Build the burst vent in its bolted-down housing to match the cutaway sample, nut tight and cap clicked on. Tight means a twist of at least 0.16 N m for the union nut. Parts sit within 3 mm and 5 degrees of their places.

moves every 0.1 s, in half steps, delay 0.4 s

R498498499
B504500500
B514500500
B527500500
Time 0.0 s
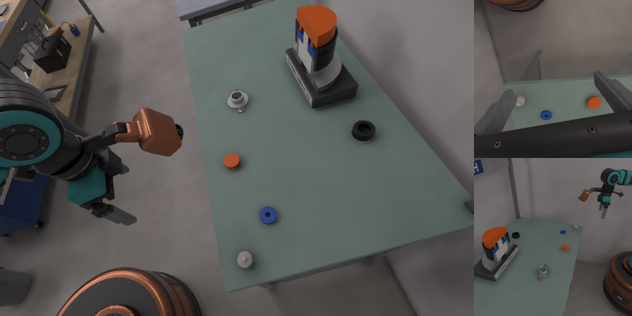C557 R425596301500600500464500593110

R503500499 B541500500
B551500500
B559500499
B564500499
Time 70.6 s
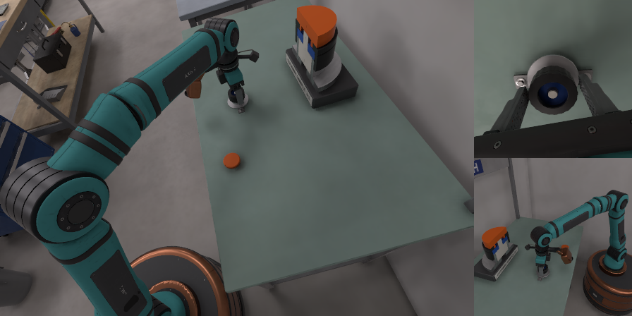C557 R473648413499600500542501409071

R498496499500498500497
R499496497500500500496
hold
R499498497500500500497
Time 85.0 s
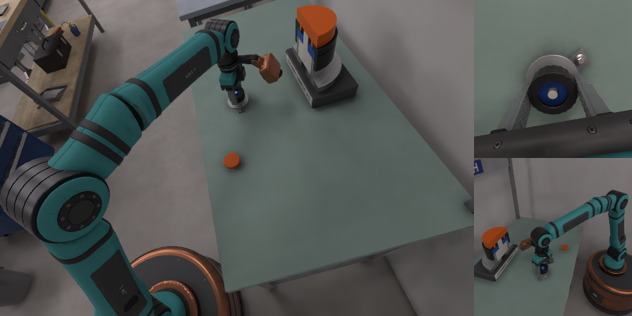C557 R473649413500600500526500597059

R499496497500496500500
hold
hold
R498498499500500500500
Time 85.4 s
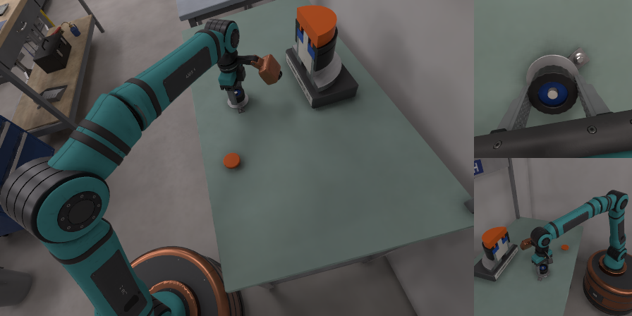C557 R473649413500600500529500596059

R498498499500502500500
R498498499500504500500
R498498499500506500500
hold
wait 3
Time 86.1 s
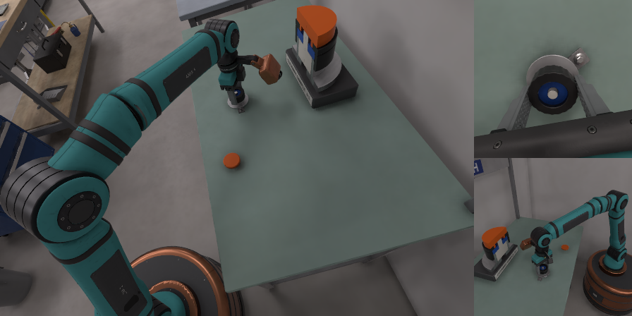C557 R473649413500600500529500596059

R499498497500502500517
hold
hold
R499496497
hold
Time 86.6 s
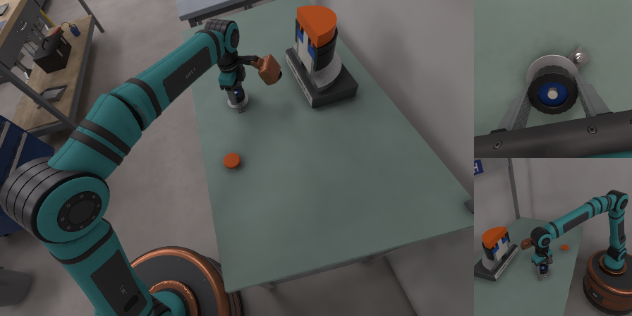C557 R473649413500600500531500595059

hold
R499488497500498500500
R499480497500496500500
R498462495500494500500
R498448492500490500500
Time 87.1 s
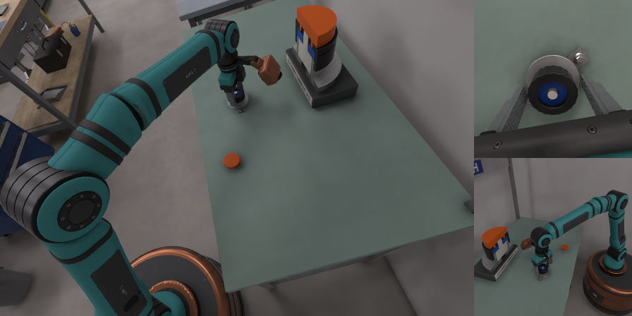C557 R473649413500600500531500595076

R498432483500488500500
R497424469500484500500
R494430444500482500500
R491442420500480500500
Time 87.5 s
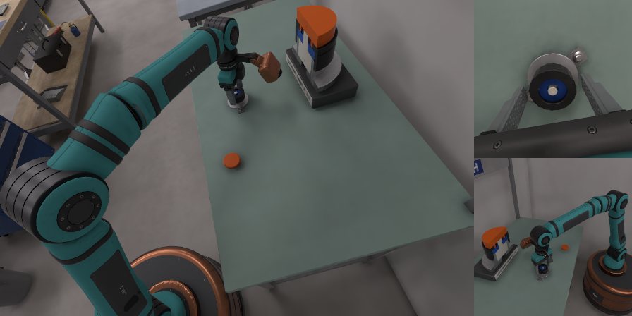C557 R473646413500600500529500596076

R490462401500480500500
R491476391500480500500
R492488386500480500500
R491494383500480500500
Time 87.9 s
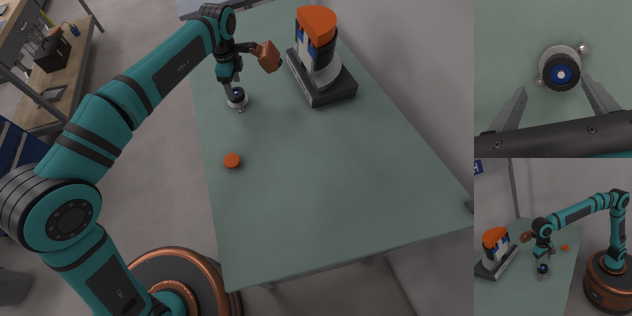C557 R473636408500600500521500598076

R489500382500480500500
R490502381500480500500
R491506383500480500500
R490510385500480500500
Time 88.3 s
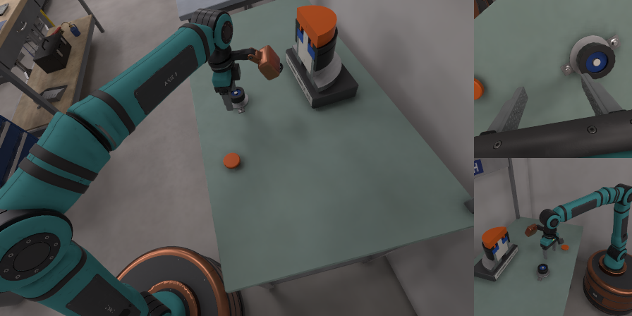C557 R472632392500600500511500599076

R492514386500480500500
R491516388501480498500
R493520391501480498500
R491526399498480499500
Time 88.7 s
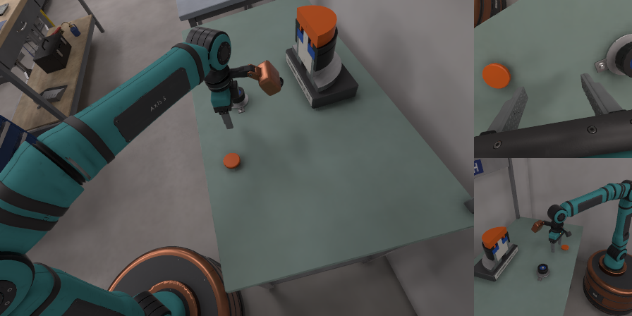C557 R470633374500600500500500600076

R491534416498482499500
R492540434498486499500
R493538458500490500500
R497530476500492500500
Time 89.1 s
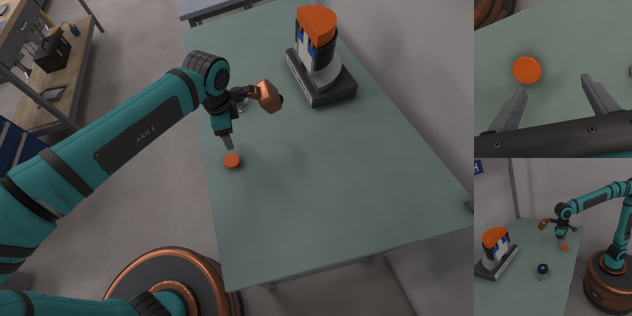C557 R469636358500600501489499599076

R498524487
R498518495
R497514496
R499512497
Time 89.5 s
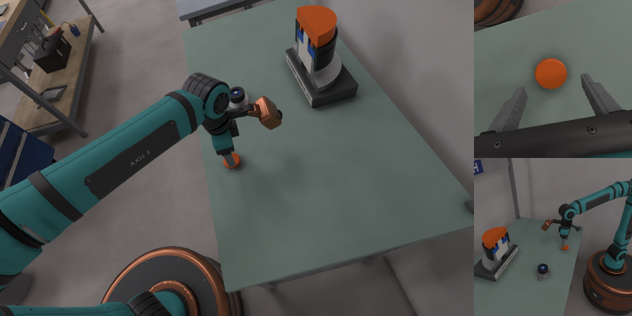C557 R468642348500600500482500598076

hold
hold
hold
hold
